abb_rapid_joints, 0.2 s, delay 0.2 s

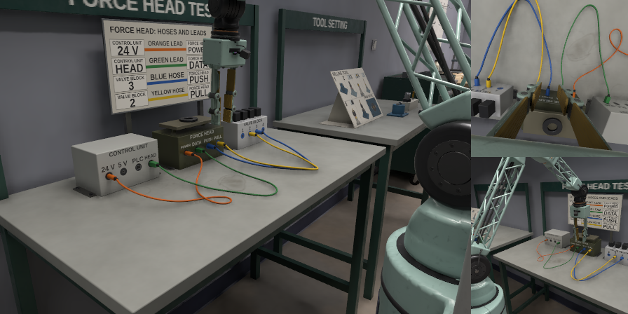R joints 15 26 103 1 47 -16, 750 -192 1015, 7 0 -100, 0 100 0, 46. Torso joints 26. Camera -18 689 1234, 60 -74 -29, -78 -63 0
MoveAbsJ [15.4,26.4,103.0,1.4,46.6,-16.3], vmax, fine, tool0;
g_MoveTo 46.2;
Set_torso [26.2];

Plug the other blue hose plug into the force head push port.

MoveAbsJ [16.5,20.7,104.2,0.5,54.5,-16.7], vmax, fine, tool0;
g_MoveTo 51.3;
